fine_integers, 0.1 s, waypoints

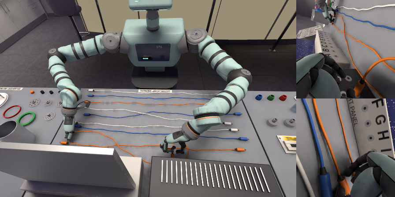R 558 -389 1, 11 -41 -91, 97 26 0, 13, tips 14 21 91, 14 57 91, 5 37 62. L 646 102 69, 43 -1 -90, 0 100 -1, 14, tips 14 -21 90, 14 -58 92, 5 -37 62. Base. Camera 857 60 634, -65 -10 -75, -8 99 -6
55837,-38937,83,16913,21954,-3701,1344,1390,2101,9053,1426,5720,9148,546,3689,6201,64635,10190,6857,34,26989,-153,1401,1414,-2064,9048,1413,-5790,9162,477,-3660,6242,0,0,0

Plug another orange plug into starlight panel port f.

55838,-38938,79,16987,21958,-3750,652,1488,2571,9051,1526,5257,9149,573,3694,6223,64636,10195,6856,33,26989,-156,1414,1428,-1971,9056,1422,-5795,9209,471,-3666,6259,6,3,-1
